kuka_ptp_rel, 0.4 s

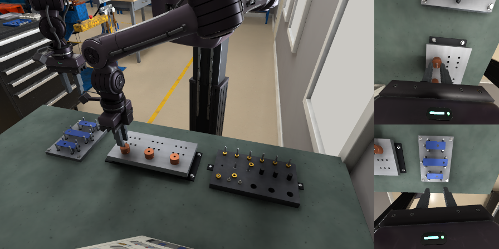R joints 120 62 -128 120 -73 6 125, 403 -284 183, 0 0 -100, 34 -94 0, 34. L joints 91 1 -112 81 -69 4 94, 452 -46 91, 0 0 -100, -97 -23 0, 18. Torso joints 833. Base. Camera 824 395 571, -69 -38 -61, -49 87 0

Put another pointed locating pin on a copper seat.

L: PTP_REL {A1 2.00, A2 2.17, A3 1.78, A4 3.43, A5 -1.91, A6 0.55, A7 0.94}
L: GRIP(17.4)
